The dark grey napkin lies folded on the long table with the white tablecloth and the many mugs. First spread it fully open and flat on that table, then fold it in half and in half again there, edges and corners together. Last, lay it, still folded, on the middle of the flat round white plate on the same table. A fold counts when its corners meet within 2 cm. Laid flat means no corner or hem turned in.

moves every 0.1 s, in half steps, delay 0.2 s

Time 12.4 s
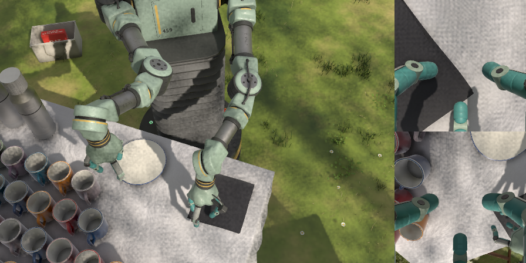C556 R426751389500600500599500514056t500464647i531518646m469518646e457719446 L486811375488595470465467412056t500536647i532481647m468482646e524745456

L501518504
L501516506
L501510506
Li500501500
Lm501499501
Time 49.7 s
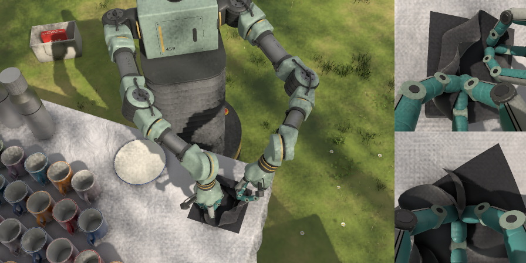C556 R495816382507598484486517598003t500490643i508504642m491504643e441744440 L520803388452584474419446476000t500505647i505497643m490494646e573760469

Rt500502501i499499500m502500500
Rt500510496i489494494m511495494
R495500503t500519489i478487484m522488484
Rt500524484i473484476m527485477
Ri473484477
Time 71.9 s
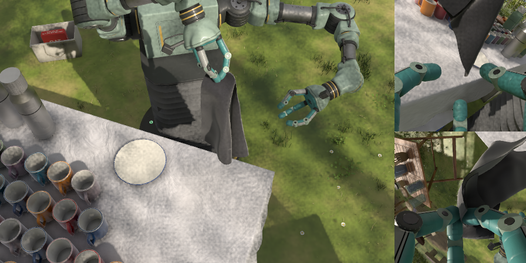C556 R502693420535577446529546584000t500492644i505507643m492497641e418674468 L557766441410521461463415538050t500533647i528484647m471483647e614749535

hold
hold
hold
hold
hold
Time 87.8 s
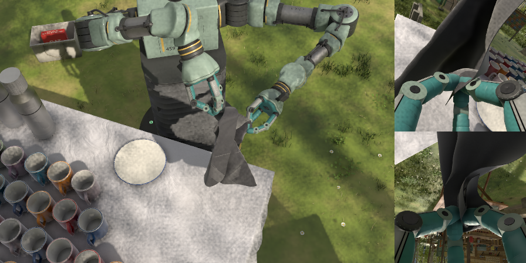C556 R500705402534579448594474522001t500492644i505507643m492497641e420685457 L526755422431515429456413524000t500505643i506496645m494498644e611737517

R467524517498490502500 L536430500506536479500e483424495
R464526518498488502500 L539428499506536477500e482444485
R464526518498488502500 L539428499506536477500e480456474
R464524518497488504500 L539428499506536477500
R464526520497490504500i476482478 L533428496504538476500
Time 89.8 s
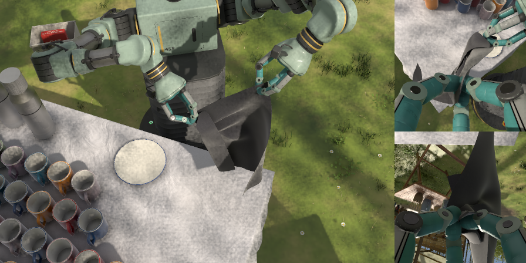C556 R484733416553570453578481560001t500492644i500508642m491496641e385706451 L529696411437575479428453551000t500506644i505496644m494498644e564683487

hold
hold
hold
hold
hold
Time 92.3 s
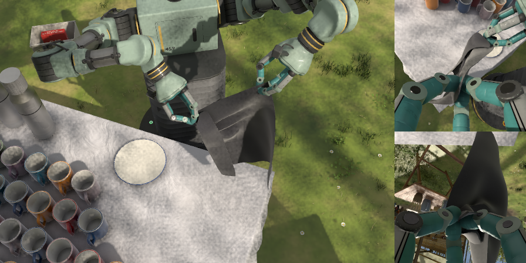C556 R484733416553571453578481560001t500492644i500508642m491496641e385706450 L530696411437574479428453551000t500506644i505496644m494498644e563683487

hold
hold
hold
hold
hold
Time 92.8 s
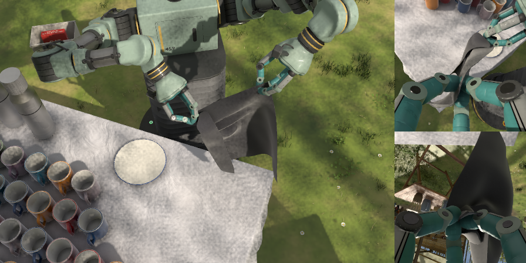C556 R484733416553571453578481560001t500492644i500508642m491496641e385706450 L530696411437574479428453551000t500506644i505496644m494498644e563683487

hold
hold
hold
hold
hold
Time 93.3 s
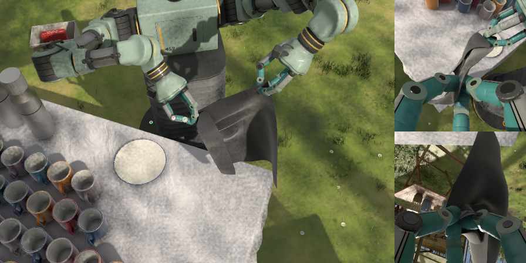C556 R484733416553571453578481560001t500492644i500508642m491496641e385706450 L530696411437574479428453551000t500506644i505496644m494498644e563683487

hold
hold
hold
hold
hold
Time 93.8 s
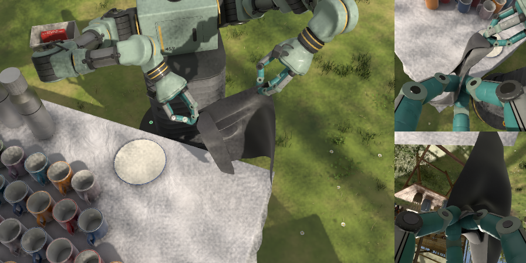C556 R484733416553571453578481560001t500492644i500508642m491496641e385706450 L530696411437574479428453551000t500506644i505496644m494498644e563683487

hold
hold
hold
hold
hold
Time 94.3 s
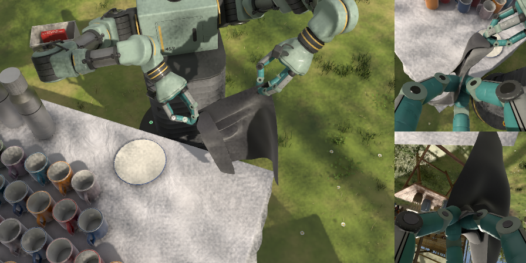C556 R484733416553571453578481560001t500492644i500508642m491496641e385706450 L530696411437574479428453551000t500506644i505496644m494498644e563683487

hold
hold
hold
hold
hold
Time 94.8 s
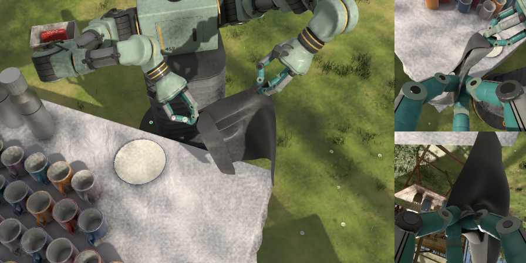C556 R484733416553571453578481560001t500492644i500508642m491496641e385706450 L530696411437574479428453551000t500506644i505496644m494498644e563683487

hold
hold
hold
hold
hold
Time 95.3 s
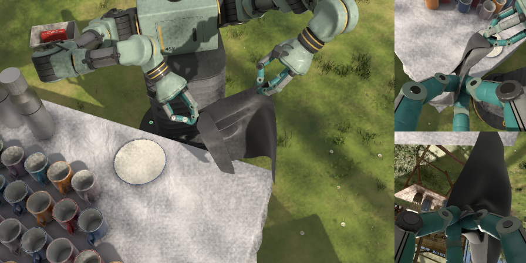C556 R484733416553571453578481560001t500492644i500508642m491496641e385706450 L530696411437574479428453551000t500506644i505496644m494498644e563683487

hold
hold
hold
hold
hold
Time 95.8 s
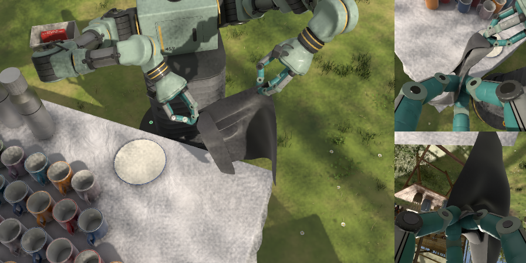C556 R484733416553571453578481560001t500492644i500508642m491496641e385706450 L530696411437574479428453551000t500506644i505496644m494498644e563683487

hold
R513514496494496499500m527492481
R530532489486494498500t500515489i487484486m520495486
R543548485482492497500t500497498i505495499m503505499
R548554482480490497500t500481502i523505504m485515505
R547554484480490497500t500479503i527507505m481518506
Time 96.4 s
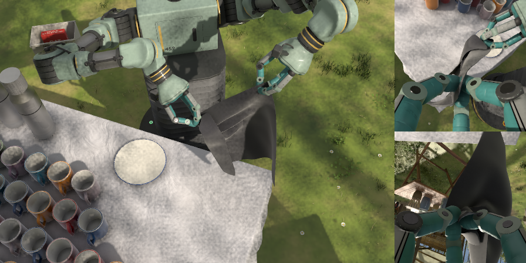C556 R487736415554569451577483562001t500492644i500508642m491495641e386708449 L530696411437575479428453551000t500506644i505496644m494498644e563683487

R549554484480490497500t500483503i528508505m478520506
R549552484478490496500i515506502m488512502
R547550486480490497500i504502500m497505500
R532536489486492498500i498500500m502500500
hold
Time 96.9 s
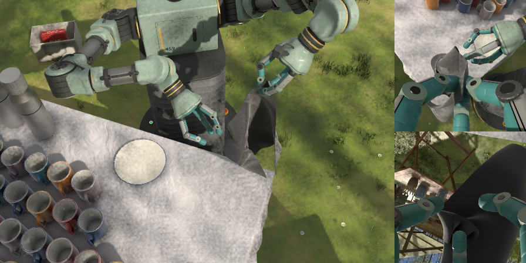C556 R497747411559560447572490569049t500470647i530516647m471516647e392716444 L530696411437574479428453551000t500506644i505496644m494498644e563683487

hold
R500498502
Ri499500500
R495498503498500500500
R480498511487494502500
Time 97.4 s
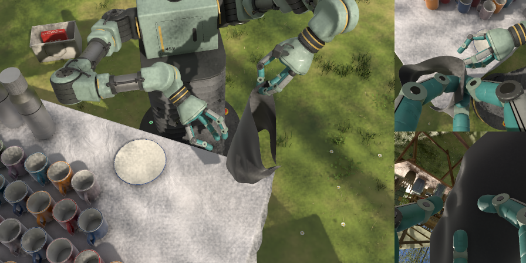C556 R500751410561558446570493571045t500470647i527515647m473516647e394721442 L530696411437574479428453551000t500506644i505496644m494498644e563683487

R462498520479488506500
R447498527470482509500
R440498530466482510500e431500523
R438498532464480510500
R440498532463480512500
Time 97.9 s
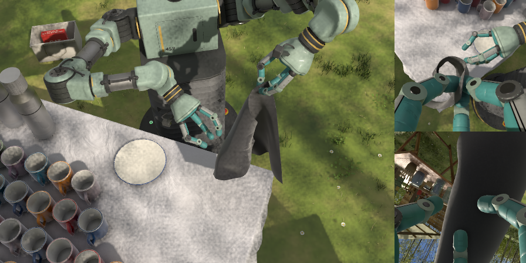C556 R495751412563553443565504576045t500470647i527515647m473516647e389721444 L530696411436574479428453551000t500506644i505496644m494498644e563683487

R440498530465480512500
R442500529468482511500
R458500521476488508500
hold
hold
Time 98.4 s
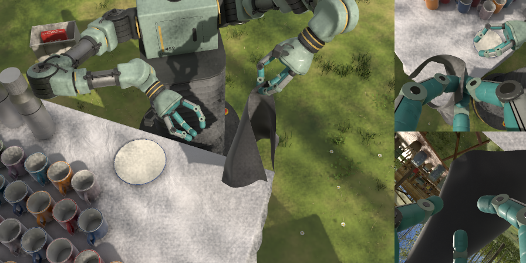C556 R483751418567544440554528580045t500470647i527515647m473516647e375722449 L530696411436574479428453551000t500506644i505496644m494498644e563683487

hold
hold
hold
hold
hold
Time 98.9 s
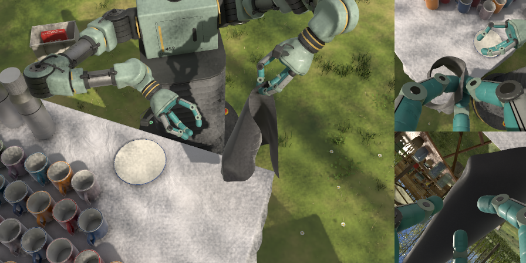C556 R481751419567542439552531580045t500470647i527515647m473516647e372723451 L530696411437574479428453551000t500506644i505496644m494498644e563683487

R502496502
hold
hold
hold
R500498502
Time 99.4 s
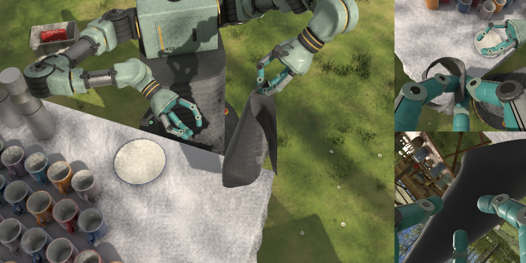C556 R481751419567542439552531580045t500470647i527515647m473516647e372723451 L530696411437574479428453551000t500506644i505496644m494498644e563683487

hold
hold
hold
hold
hold
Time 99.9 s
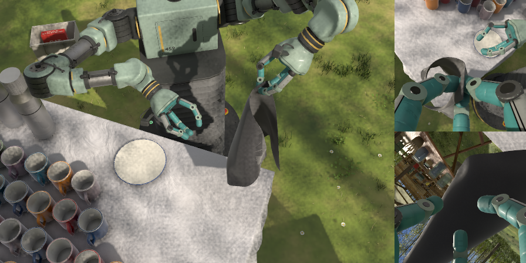C556 R481751419567542439552531580045t500470647i527515647m473516647e372723451 L530696411437574479428453551000t500506644i505496644m494498644e563683487

hold
hold
hold
hold
hold
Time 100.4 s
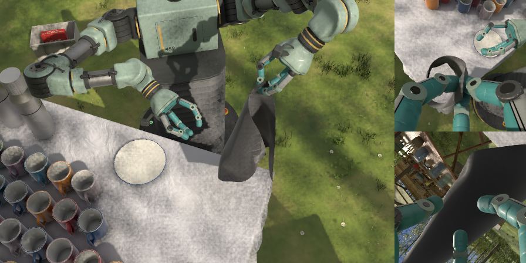C556 R481751419567542439552531580045t500470647i527515647m473516647e372723451 L530696411437574479428453551000t500506644i505496644m494498644e563683487

hold
hold
hold
hold
hold
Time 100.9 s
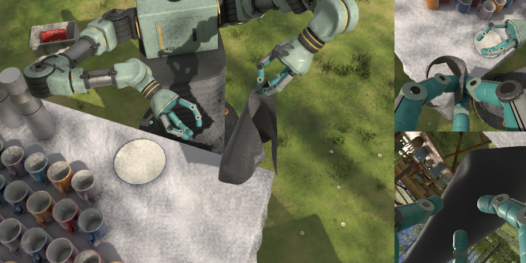C556 R481751419567542439552531580045t500470647i527515647m473516647e372723451 L530696411437574479428453551000t500506644i505496644m494498644e563683487

hold
hold
hold
hold
hold
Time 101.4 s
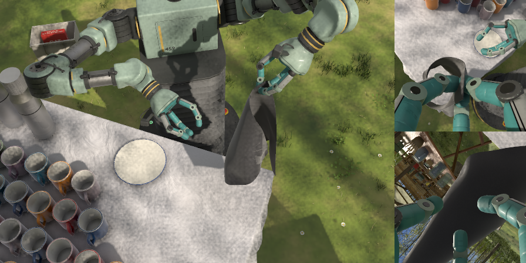C556 R481751419567542439552531580045t500470647i527515647m473516647e372723451 L530696411437574479428453551000t500506644i505496644m494498644e563683487

hold
hold
hold
hold
hold
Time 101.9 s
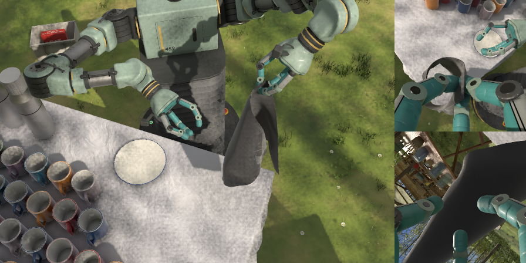C556 R481751419567542439552531580045t500470647i527515647m473516647e372723451 L530696411437574479428453551000t500506644i505496644m494498644e563683487

hold
hold
hold
hold
hold
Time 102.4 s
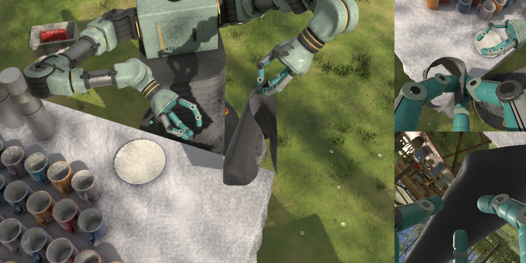C556 R481751419567542439552531580045t500470647i527515647m473516647e372723451 L530696411437574479428453551000t500506644i505496644m494498644e563683487

hold
hold
hold
hold
hold
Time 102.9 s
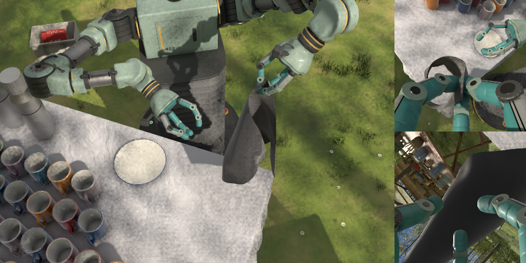C556 R481751419567542439552531580045t500470647i527515647m473516647e372723451 L530696411437574479428453551000t500506644i505496644m494498644e563683487

hold
hold
hold
hold
hold
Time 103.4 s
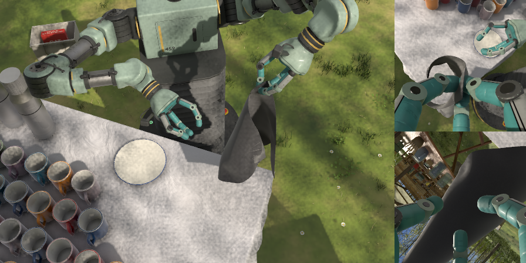C556 R481751419567542439552531580045t500470647i527515647m473516647e372723451 L530696411437574479428453551000t500506644i505496644m494498644e563683487

hold
hold
hold
hold
hold
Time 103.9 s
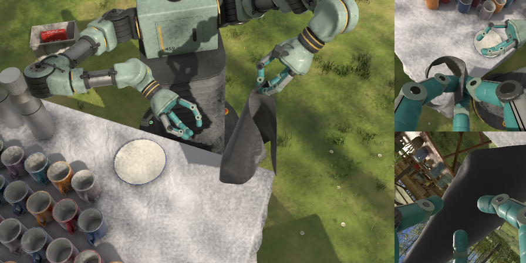C556 R481751419567542439552531580045t500470647i527515647m473516647e372723451 L530696411437574479428453551000t500506644i505496644m494498644e563683487

hold
hold
hold
hold
hold
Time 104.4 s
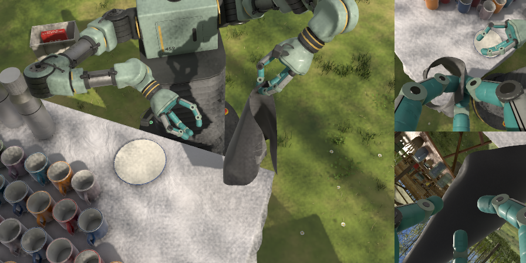C556 R481751419567542439552531580045t500470647i527515647m473516647e372723451 L530696411437574479428453551000t500506644i505496644m494498644e563683487

hold
hold
hold
hold
hold
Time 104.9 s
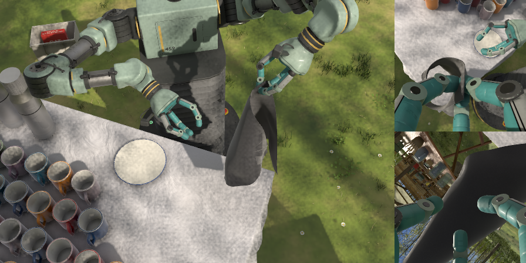C556 R481751419567542439552531580045t500470647i527515647m473516647e372723451 L530696411437574479428453551000t500506644i505496644m494498644e563683487

hold
hold
hold
hold
hold
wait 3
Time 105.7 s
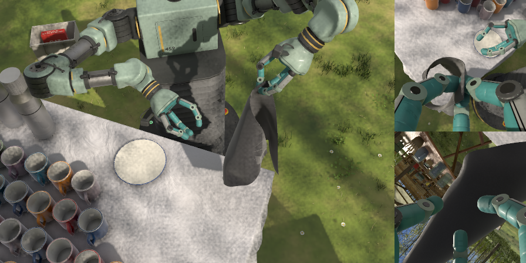C556 R481751419567542439552531580045t500470647i527515647m473516647e372723451 L530696411437574479428453551000t500506644i505496644m494498644e563683487

hold
hold
hold
hold
hold
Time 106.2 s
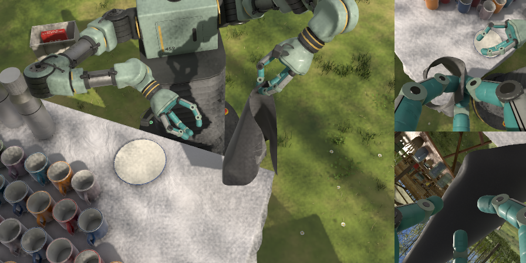C556 R481751419567542439552531580045t500470647i527515647m473516647e372723451 L530696411437574479428453551000t500506644i505496644m494498644e563683487

hold
hold
hold
hold
hold
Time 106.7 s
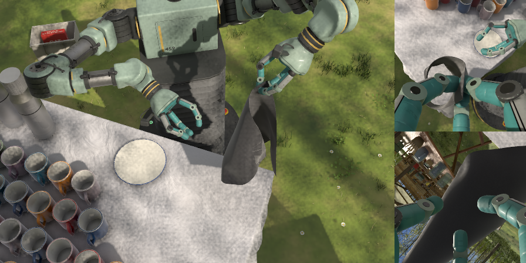C556 R481751419567542439552531580045t500470647i527515647m473516647e372723451 L530696411437574479428453551000t500506644i505496644m494498644e563683487

hold
hold
hold
hold
hold
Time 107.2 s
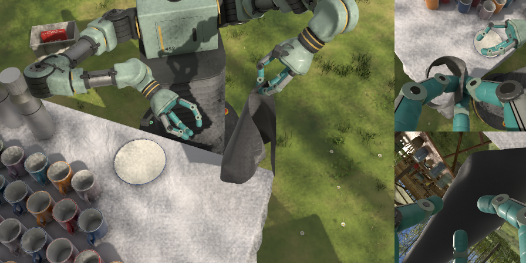C556 R481751419567542439552531580045t500470647i527515647m473516647e372723451 L530696411437574479428453551000t500506644i505496644m494498644e563683487

R493506517499492504500 L497498504506486499500e504504499
R486516532496486510500 L495500503512472500500
R480524545496480513500e471502517 L493500503518462499500
R477526549495480515500e470496519 L491498505520458499500
R483518538496484511500 L491498503520458499500
L491498503520458499500e495492505
L492500501520458499500
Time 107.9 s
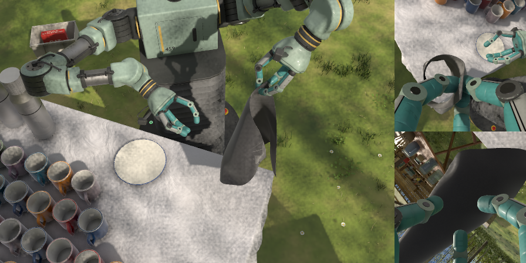C556 R479754424570545445543536583045t500470647i527515647m473516647e368723453 L529696411441577475420450534000t500506644i504495644m494499644e565682490

L494500501520458499500
L494500501520456499500
L491498503520456499500
L491498503520456499500
L492500501520458499500e479496490
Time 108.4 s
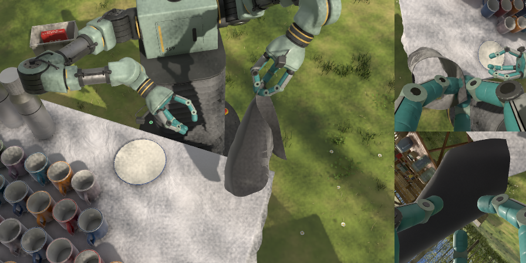C556 R478756427571547447538538584045t500470647i527515647m473516647e366723454 L528696410449581470415447501000t500506644i503495644m493499644e564679492

L492500501520458499500i475519475
L492500501520458501500
L496500501520456503500
L495498503519454505500e487500492
L497498506519454507500
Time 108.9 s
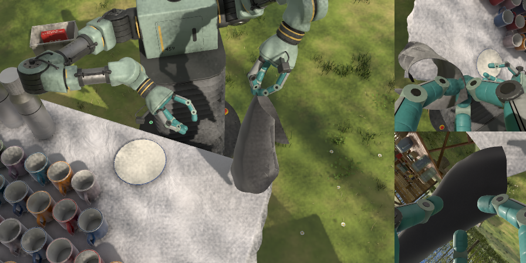C556 R478756427571547447538538584045t500470647i527515647m473516647e366723454 L527697410459585469420450468000t500506644i501494644m492500644e560677492

L495498505517454509500
R502498502 L497498504517454509500
L497496504517454509500
L497496504517454509500
L497498506516452511500
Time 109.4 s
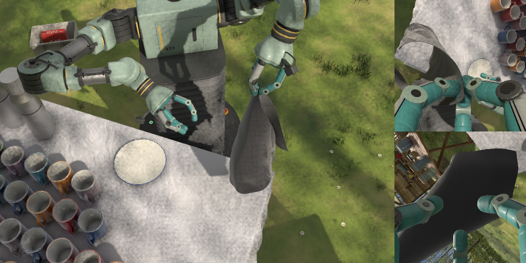C556 R478756427571547447538538584045t500470647i527515647m473516647e366723454 L526697410465588468437452438000t500506644i500493643m492500644e559676492

L497498506516452511500e491502490
L495498505516452511500
L497498504517454509500
L497498504517456509500
L497498504513468506500
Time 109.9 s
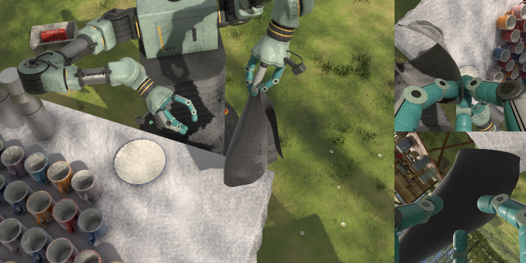C556 R478756427571547447538538584045t500470647i527515647m473516647e367723454 L526697410469589467465457417000t500506644i499492643m492501644e557675492

hold
hold
hold
hold
hold
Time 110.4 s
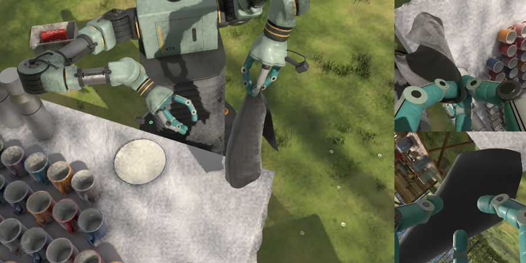C556 R478756427571547447538538584045t500470647i527515647m473516647e367723454 L525697410472591469485464408000t500506644i499492643m492501644e554674492

hold
L501500504
L503500505
hold
hold
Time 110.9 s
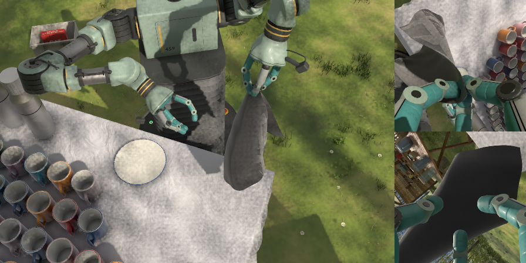C556 R478756427571547447538538584045t500470647i527515647m473516647e367723454 L525697410472591469485464408000t500506644i499492643m492501644e554674492

hold
hold
hold
hold
hold
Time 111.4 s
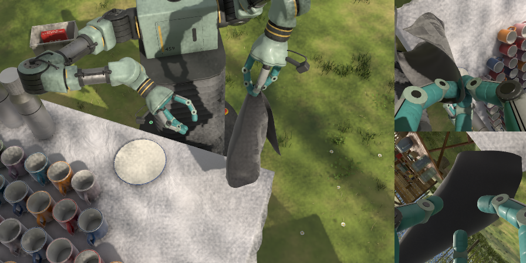C556 R478756427571547447538538584045t500470647i527515647m473516647e367723454 L526697411472591469485463408000t500506644i499492643m492501644e555674492

hold
hold
hold
hold
hold
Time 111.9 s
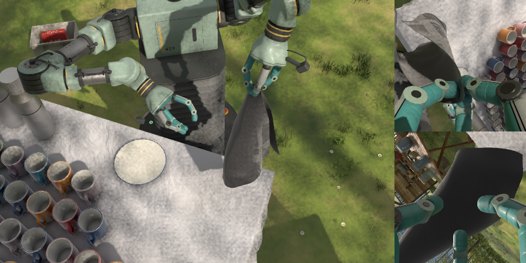C556 R478756427571547447538538584045t500470647i527515647m473516647e367723454 L526697411472591469485463408000t500506644i499492643m492501644e555674492

hold
hold
hold
hold
hold
